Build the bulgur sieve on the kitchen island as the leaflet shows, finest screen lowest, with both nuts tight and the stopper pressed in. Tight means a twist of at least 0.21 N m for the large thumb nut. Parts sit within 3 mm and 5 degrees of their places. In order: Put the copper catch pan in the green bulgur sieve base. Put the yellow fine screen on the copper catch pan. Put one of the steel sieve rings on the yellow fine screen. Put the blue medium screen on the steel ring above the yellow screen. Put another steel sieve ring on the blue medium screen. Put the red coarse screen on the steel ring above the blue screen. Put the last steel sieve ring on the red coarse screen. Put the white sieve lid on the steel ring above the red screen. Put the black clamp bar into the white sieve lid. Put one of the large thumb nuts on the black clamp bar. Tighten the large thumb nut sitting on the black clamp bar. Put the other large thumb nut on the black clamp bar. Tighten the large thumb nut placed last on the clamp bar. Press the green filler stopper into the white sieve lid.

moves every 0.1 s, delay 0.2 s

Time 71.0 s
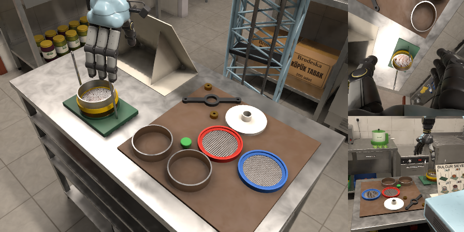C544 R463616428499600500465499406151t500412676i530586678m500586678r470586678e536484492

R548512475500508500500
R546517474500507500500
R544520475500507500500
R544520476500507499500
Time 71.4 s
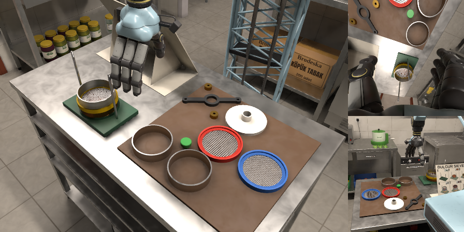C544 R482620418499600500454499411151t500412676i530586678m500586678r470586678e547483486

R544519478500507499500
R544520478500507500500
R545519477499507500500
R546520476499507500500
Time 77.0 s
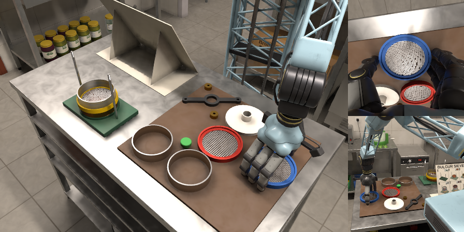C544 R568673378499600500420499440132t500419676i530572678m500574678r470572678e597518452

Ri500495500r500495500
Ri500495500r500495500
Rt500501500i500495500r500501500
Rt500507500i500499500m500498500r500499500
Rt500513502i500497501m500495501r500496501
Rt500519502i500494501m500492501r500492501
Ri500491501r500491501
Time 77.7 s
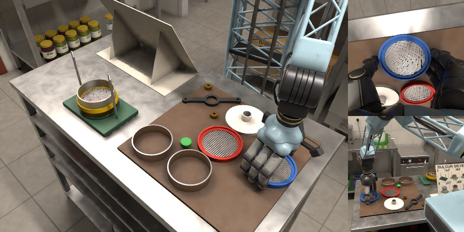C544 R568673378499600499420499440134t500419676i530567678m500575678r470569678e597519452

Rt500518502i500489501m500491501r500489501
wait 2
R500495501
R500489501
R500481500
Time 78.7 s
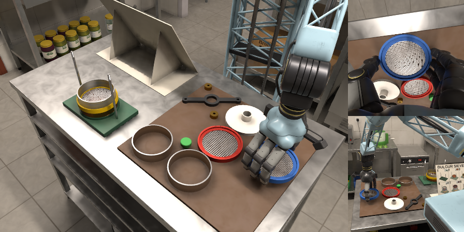C544 R568665378499600499420499440129t500422676i530568678m500574678r470568678e597514454

R488462506
R477466511500502500500
R469471514500503499500
R462478518501503499500
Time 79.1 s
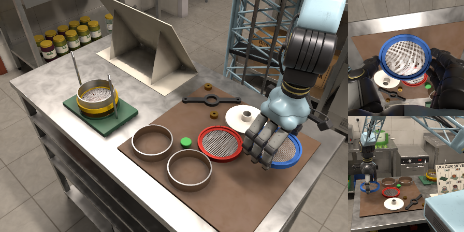C544 R565650380499600499420498440129t500422676i530568678m500574678r470568678e597504459

R458483519501503500500e481487509
R457484520501503500500e482487510
R457483520500503500500e481487510
R455482521500503500500
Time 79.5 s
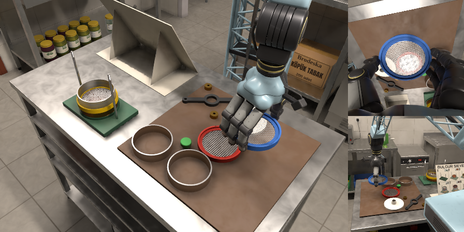C544 R550642387499600499417499444129t500422676i530568678m500574678r470568678e590496464

R455483522500503500500
R456484521501503500500
R457484520501503500500
R456484520501503500500
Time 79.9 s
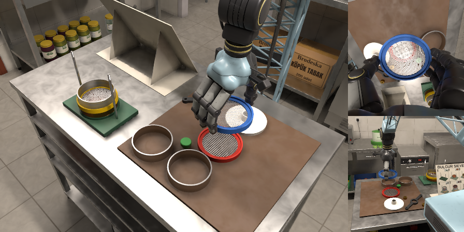C544 R533635395499600499415499447129t500422676i530568678m500574678r470568678e582490468

R455482520500503500500
R455482521500503500500
R455483522500503500500
R455483522500503501500
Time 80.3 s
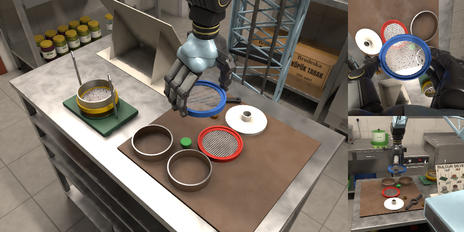C544 R515628403500600499413499451129t500422676i530568678m500574678r470568678e573486473

R455481521500503501500
R455481520500503500500
R455483519500503500500e481499508
R455487520501503500500
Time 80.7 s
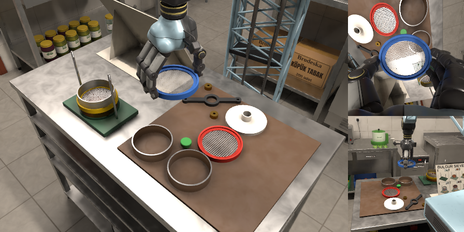C544 R497621412499600499411499455129t500422676i530568678m500574678r470568678e564483478

R457489520501503500500
R456491521500503500500
R456493521
R456495521500501500500
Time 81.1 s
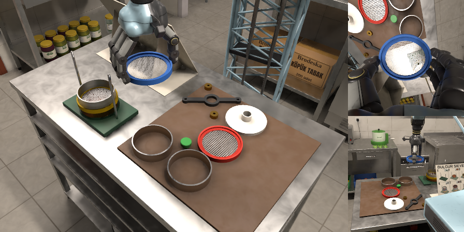C544 R480616420499600500409499458129t500422676i530568678m500574678r470568678e556483481

R456497521500502500500
R454498522
R454497524500502501500
R455497524
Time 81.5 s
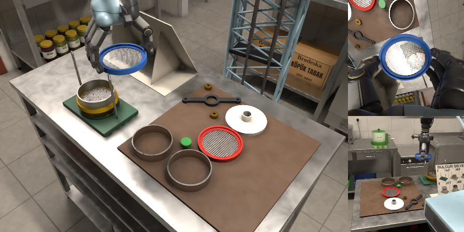C544 R462614429500600500408499461129t500422676i530568678m500574678r470568678e546485484

R457499523500501501500
R461506521500501500500e476513504
R468513518500502500500e479515501
R478525511e482518497
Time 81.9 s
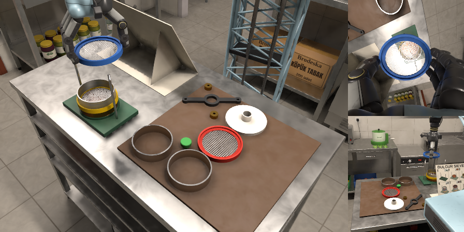C544 R444614438499600500408499462129t500422676i530568678m500574678r470568678e535489488

R487535506e485519495
R495541503e488520493
R499542501e490520492
R501538500e492519492
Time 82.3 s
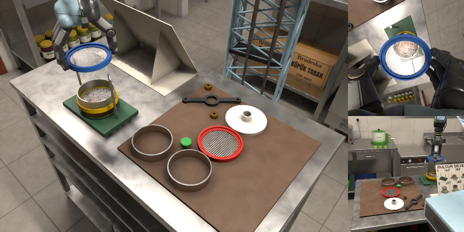C544 R436624442499600500407499463129t500422676i530568678m500574678r470568678e527496487

R501535500e492517493
R500529501e493514495
R499525501e493513496
R499519500e495510497
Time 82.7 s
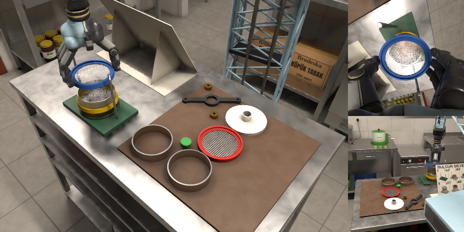C544 R436640442499600500407499463129t500422676i530568678m500574678r470568678e523504484

R500515500e496509497
R500509500
R500506501
hold
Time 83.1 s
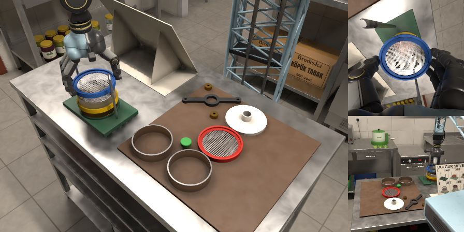C544 R436647442499600500407499463129t500422676i530568678m500574678r470568678e521509482

hold
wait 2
R500502500
R499505500
R499506500
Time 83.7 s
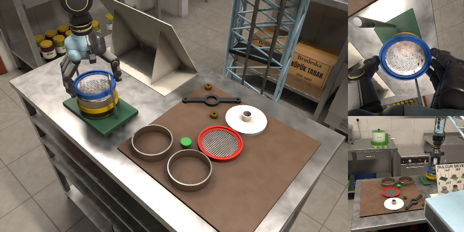C544 R436648443499600500407499463129t500422676i530568678m500574678r470568678e520510482

R499506500
R500505500
R500505500
R500504500
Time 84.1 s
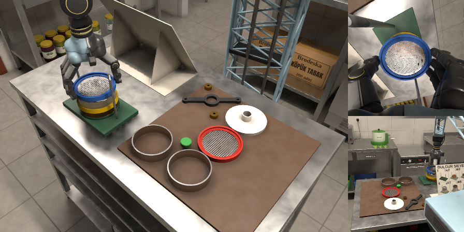C544 R435651443499600500407499463129t500422676i530568678m500574678r470568678e519511482

hold
R500502500
R500502500
R500503500
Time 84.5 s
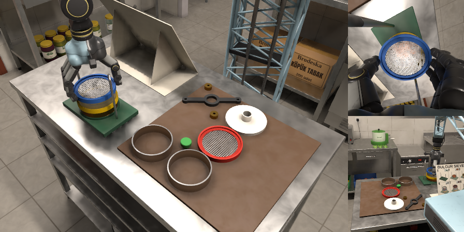C544 R435652443499600500407499463129t500422676i530568678m500574678r470568678e519512482

R500502500
R501503500
R500503500
R500504500
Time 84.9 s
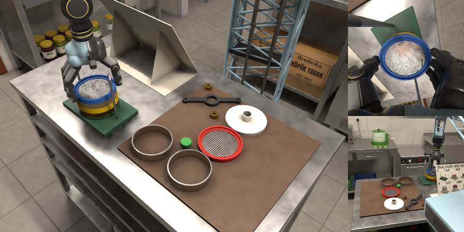C544 R435653443499600500407499463129t500421676i530568678m500574678r470568678e519513481

R500503500
hold
R500503500
R500500500
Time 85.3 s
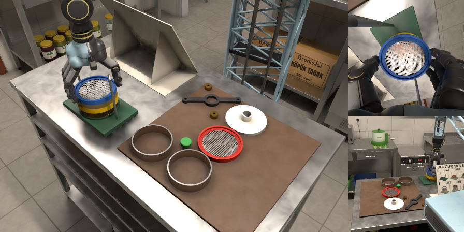C544 R435654443499600500407499463129t500421675i530567678m500574678r470568678e518513481

hold
hold
Rt500519503i500491501r500491501
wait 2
Rt500513502i500493500m500494501r500494500
Rt500504501i500498500m500498500r500498500
Rt500499500i500501500m500501500r500501500
hold
Rt500499500i500501500m500501500r500501500
Ri500501500m500501500r500501500
Rt500497500i500504500m500503500r500503500
Rt500495500i500509500m500506500r500509500
Rt500493500i500512500m500509500r500512500
Ri500510500m500508500r500511500
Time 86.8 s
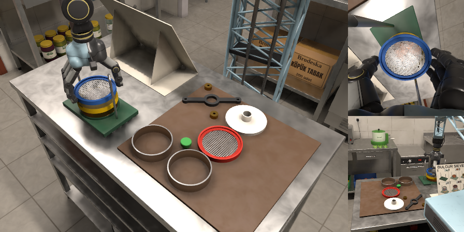C544 R435654443499600500407499463135t500418675i530570678m500576678r470570678e518513481

Rt500498501i500508500r500507500
Ri500504500m500501500
Rm500499500
hold
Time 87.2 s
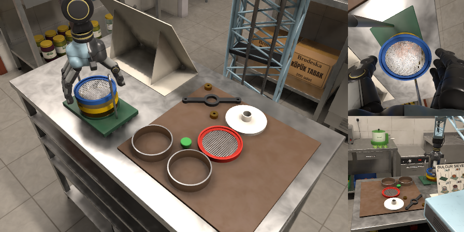C544 R435654443499600500407499463151t500412675i530584678m500586678r470584678e518513481

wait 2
R500495500
R500489500
R500480500
R500474501
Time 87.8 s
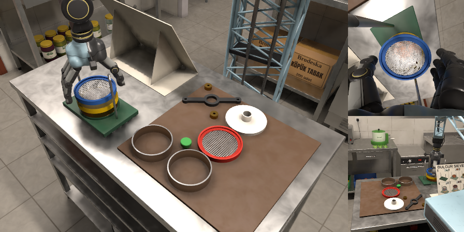C544 R435653442499600500407499463150t500412676i530585678m500585678r470585678e518513481

R499466501
R499460501
R500454500
R502453500
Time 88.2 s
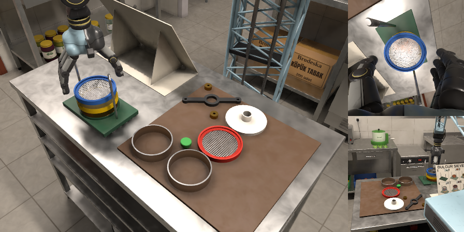C544 R435642443499600500407499463150t500412676i530585678m500585678r470585678e521507483

R505456497
R508462492
R515471485500498499500
R523481479500497499500
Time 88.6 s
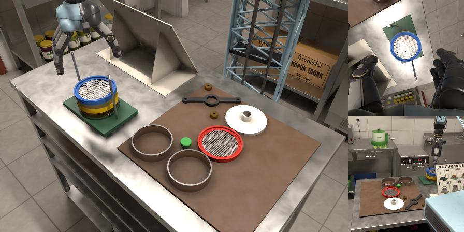C544 R436624442499600499407498463150t500412676i530585678m500585678r470585678e526497487

R530489473500496500500
R534495468501496500500e523497486
R536498466501496500500e523499485
R536500466500496499500e521500486
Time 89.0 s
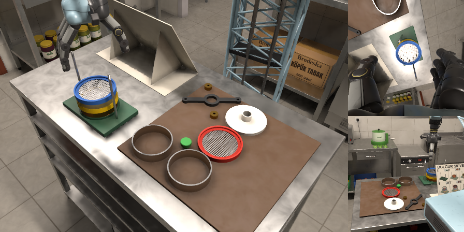C544 R446617433499600499409499460150t500412676i530585678m500585678r470585678e532492486

R536501469500496499500e520500489
R535502470500496500500
R534508471500496500500
R532514473500496500500
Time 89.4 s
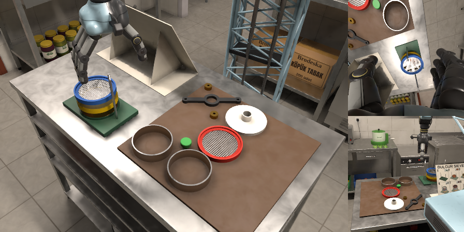C544 R460617420500600500411499455150t500412676i530585678m500585678r470585678e541492481

R529524476500495499500
R526531477500494499500
R524536479500494500500
R522537481500494500500
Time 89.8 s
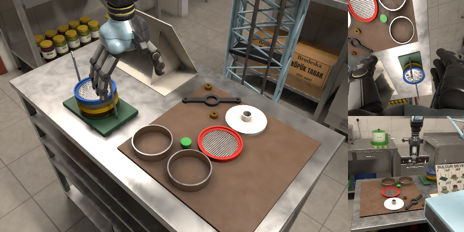C544 R472624409500600500414500449150t500412676i530585678m500585678r470585678e547494476

R520537483500494500500
R516536485499495500500
R511534488499497500500
R507532494
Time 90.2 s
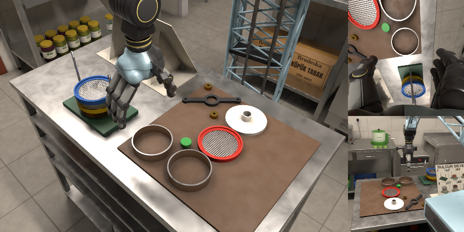C544 R481638402500600501419500442150t500412676i530585678m500585678r470585678e548502469

R502528497
R500525499
R500520500
R500516501
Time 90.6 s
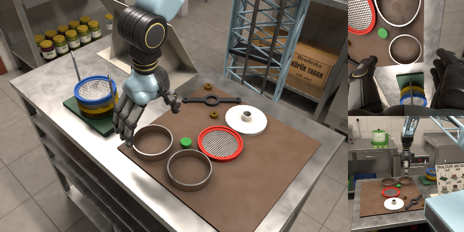C544 R483651399500600500420500441150t500412676i530585678m500585678r470585678e547510465

R500510501
R500506501
R500502500
hold
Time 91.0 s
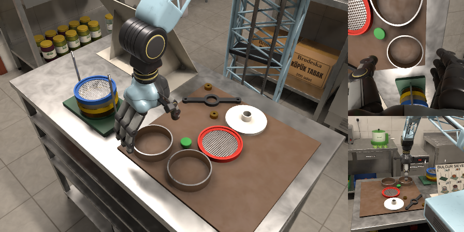C544 R483657399500600500420500441150t500412676i530585678m500585678r470585678e545514464

hold
R500504500
R501510500
R501516500
R500519500
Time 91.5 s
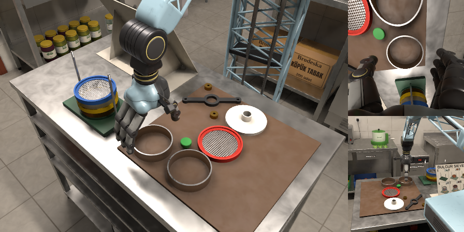C544 R483658399500600500420500441150t500412676i530585678m500585678r470585678e545515463

R500521501e499514494
R500521501
R500517500
R499513501
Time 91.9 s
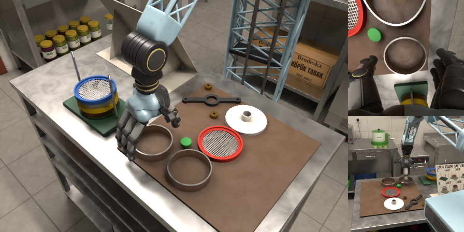C544 R483666399500600500420500441150t500412676i530585678m500585678r470585678e544520462

R499508501
R500505500
hold
hold
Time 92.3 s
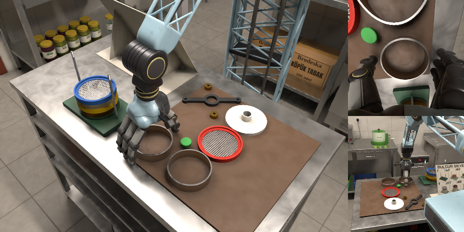C544 R483671399500600500420500441150t500412676i530585678m500585678r470585678e543523460

hold
Rt500502500i500498500m500497500r500498500
Rt500505500i500494500m500494500r500495500
Rr500495500
Rt500504500i500495500m500495500r500495500
Rt500503500i500495500m500495500r500495500
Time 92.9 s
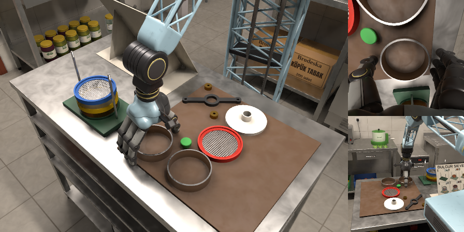C544 R483671399500600500420500441145t500414676i530583678m500582678r470582678e543524460

Rt500503500i500495500m500495500r500495500
Rt500503500i500495500m500495500r500495500
Rt500503500i500495500m500495500r500495500
Rt500503499i500495500m500494500r500495500
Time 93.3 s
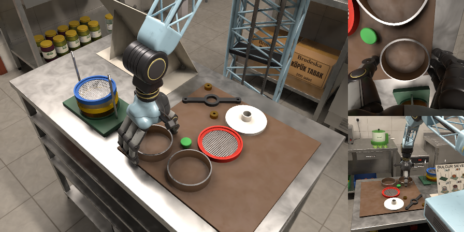C544 R483671399500600500420500441132t500419676i530575678m500575678r470575678e543524460

Rt500504499i500495500m500494500r500495500
Rt500504499i500494500m500494500r500495500
Rt500505500i500494500m500494500r500495500
Rt500501500i500494500m500499500r500495500
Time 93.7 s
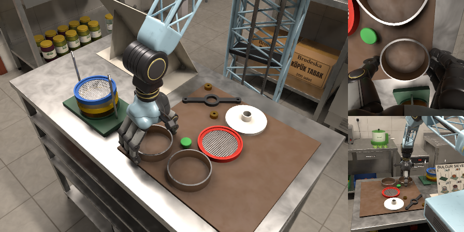C544 R483671399500600500420500441122t500423676i530569678m500568678r470569678e543524460

Rt500499500i500494500r500495500
Ri500494500r500495500
Ri500494500r500495500
Ri500499500r500495500
